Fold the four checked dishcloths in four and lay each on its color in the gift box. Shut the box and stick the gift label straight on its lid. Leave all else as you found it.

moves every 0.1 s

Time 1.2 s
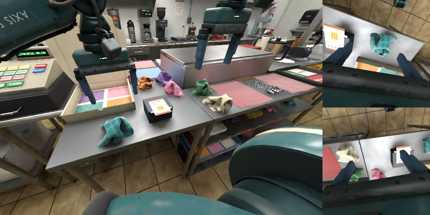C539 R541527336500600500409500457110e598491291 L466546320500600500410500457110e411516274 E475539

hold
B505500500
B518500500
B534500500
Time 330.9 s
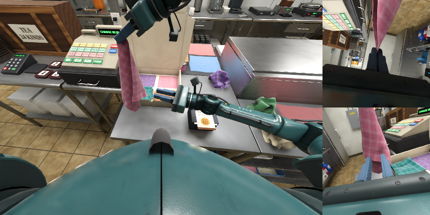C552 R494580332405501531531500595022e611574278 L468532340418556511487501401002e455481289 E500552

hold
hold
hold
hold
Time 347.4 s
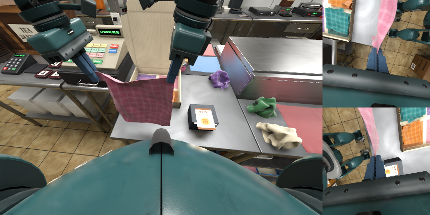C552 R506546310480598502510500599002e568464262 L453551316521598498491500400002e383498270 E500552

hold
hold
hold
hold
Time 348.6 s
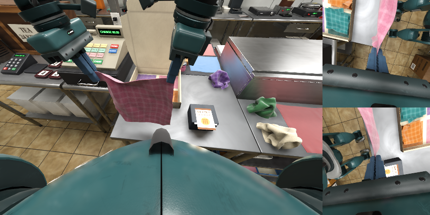C552 R506546310480598502510500599002e568464262 L453551316521598498491500400002e383498270 E500552

hold
R499504492498500500500e506502504 L497504492499501506500
R497508484496500500500e510504508 L494509485498502512500
R497509481495500501500e511506509 L494511482497502514500
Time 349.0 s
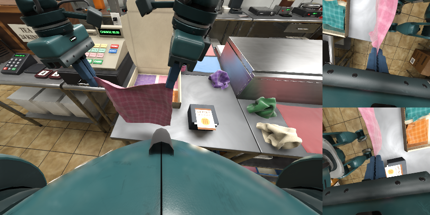C552 R505549306480598499511503599002e570465263 L451553312510599496489497401002e385496270 E500552

R497510481495500501500e511506510 L494511482497501514500
R496509482495499501500e511507512 L493511481496501515500e510493508
R496509482495499500500e510508513 L493510481496501515500e509497511
R497509482495500500500e509508512 L494509482497501514500
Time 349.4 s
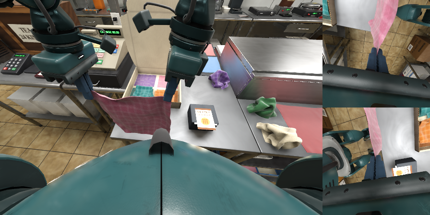C552 R503553298479597492510510599002e575468268 L448558304488599491490490401002e389493273 E500552

R497509482495500501500e508508512 L494509481497501514500
R497509481495500501500e508508513 L494509481496502514500
R497510483496500501500e506509513 L495509483496501513500
R498515489496500500500e501508513 L498514489497501508500
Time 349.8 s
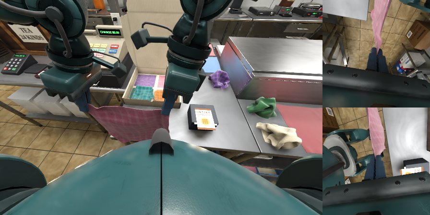C552 R502557290478596486510517598002e578472273 L446562296468594487490483402002e396489277 E500552

R499520495497500500500 L500520494497501503500
R499522498497500500500 L500522497497500500500
R500521498 L499520497
R500513498499500501500 L500512498499500500500
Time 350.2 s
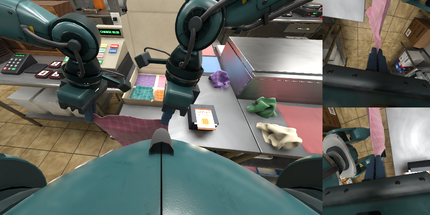C552 R502566289478596482510520597002e575475279 L446570295467593484490480403002e398491281 E500552

L500504499
hold
hold
hold
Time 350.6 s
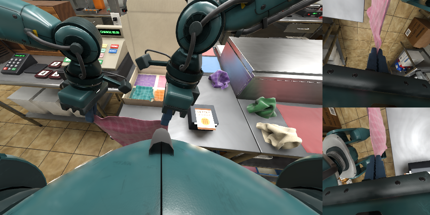C552 R502567289477596482510521597002e576475279 L446571295467593484490479403002e398492282 E500552

R502501508499500500500 L501501508
R503503516 L502502516499500500500
R502504520498500500500 L502503519498500500500
R502504519498500500500 L502503519498500500500
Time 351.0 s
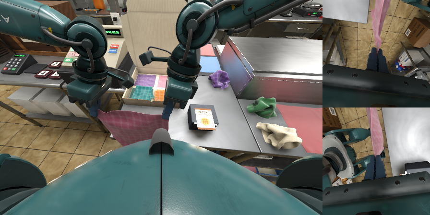C552 R503568295477595480510523597002e576478282 L447572301467593482490478403002e400493285 E500552

R502502518498500500500 L501502518498500500500
R502501518 L502502518
R502502518499500500500 L502502518498500500500e509501508
R502503519498500500500 L502502519
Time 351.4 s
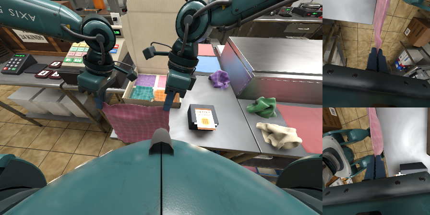C552 R504569303477595478510525596002e577481287 L448573309467592479491475404002e403494289 E500552

R502506521 L502505520
R502508522e495508510 L502508521
R502509522 L502509521
R502510523 L501509521
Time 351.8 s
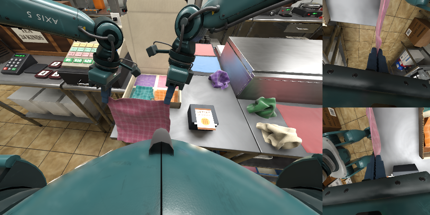C552 R505571312477595477510526596002e576486292 L448576317467592479491474404002e407497293 E500552

R502510523e500516513 L502509522
R502509522e502518514 L502510522
R502511520501500500500e501515512 L502512519501500500500e506512511
R501514517502500500500e498512509 L502514517502500500500e502517511
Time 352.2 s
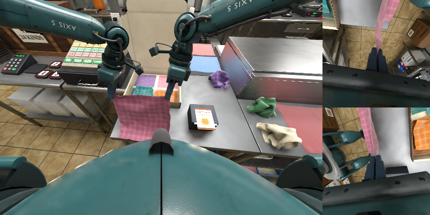C552 R506577322477595478510525596002e576493297 L449581327467592479491475404002e410501298 E500552

R501515515503500500500e500513509 L502514516502500500500e502515509
R502514515503500500500e502515509 L501514516503500500500
R502513515503500500500e500514509 L502514516
R501514514503500500500 L502515516503501500500
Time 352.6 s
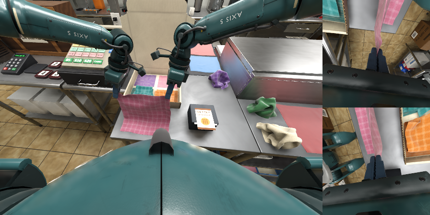C552 R506583329478596482510521597002e576499301 L450587334467593483491478403002e412507302 E500552

R500515515505500499500 L502516516505501499500
R501517514507500499500e497508505 L503517516507500499500
R501517514508500499500e501511505 L502517515508500499500
R501516513507500500500 L502515514508500499500e499509503
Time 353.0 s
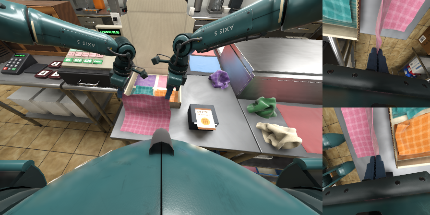C552 R507590335479597491510511599002e575502303 L451594341468594492490489401002e414510304 E500552

R500509508505500500500 L501510509e498508502
R500503503 Le498504501
R500500500 L500500500501500500500
hold
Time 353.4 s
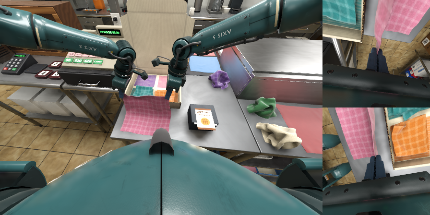C552 R507592336479598494510508599002e574503304 L451597343469595495490492401002e414513305 E500552

hold
hold
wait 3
R501505497506500499500e502497498 L501504498506500500500
R502510494513500498500e502493495 L501508496512500499500e489501495
